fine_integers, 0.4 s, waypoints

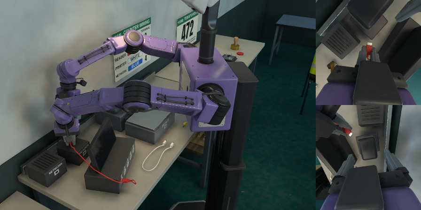R 646 -20 236, 9 19 -98, 88 -47 -1, 90. L 630 92 173, 2 -29 -96, -100 -7 0, 16. Base. Camera 362 1162 992, -8 -85 -52, -100 9 1
64615,-2050,23619,-25841,-15562,-2686,9001,63014,9218,17296,21343,-19971,3224,1597,0,0,0

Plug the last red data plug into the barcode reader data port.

65316,-456,15746,-25784,-15688,-2822,9001,62959,10781,17594,20700,-20565,3130,0,3,0,-4
